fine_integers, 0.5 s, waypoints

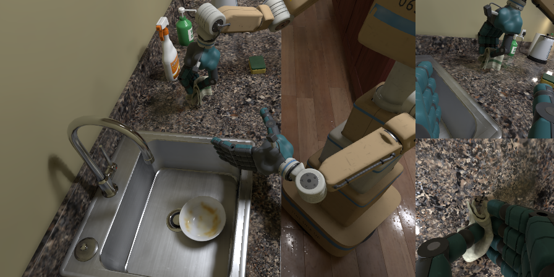R 567 -477 981, 18 -20 -96, 61 -75 27, 3, tips 0 -14 177, 43 14 182, 14 14 182, -14 14 182, -43 14 182. L 595 -168 989, -1 -99 -11, -97 -2 23, 156, tips 0 97 180, 43 -93 183, 14 -93 183, -14 -93 183, -43 -93 183. Camera 974 258 1650, -32 -56 -77, -81 58 -8
56668,-47685,98078,27204,9725,1465,256,0,-1414,17714,4273,1421,18236,1424,1425,18238,-1424,1426,18238,-4273,1417,18235,59500,-16819,98886,13928,-11105,9900,15640,0,9658,18025,4273,-9336,18344,1424,-9336,18344,-1424,-9336,18344,-4273,-9336,18344

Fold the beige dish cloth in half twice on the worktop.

58350,-49221,98920,26102,8904,2065,0,0,-111,17138,4273,799,18011,1424,808,18009,-1424,808,18009,-4273,789,18011,59477,-16810,98889,13935,-11103,9902,15640,0,9662,18023,4273,-9340,18342,1424,-9340,18342,-1424,-9340,18342,-4273,-9340,18342
